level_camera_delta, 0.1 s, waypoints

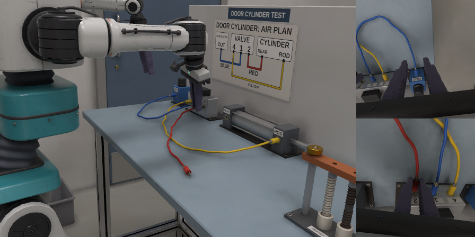R 81 351 1259, 11 95 28, -49 -19 85, 14. L -113 246 1413, 20 97 12, -50 0 87, 35. Base. Camera 404, 1 30 95, 100 -3 0

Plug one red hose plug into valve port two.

R504500502500500500487 L500500500 B500500500
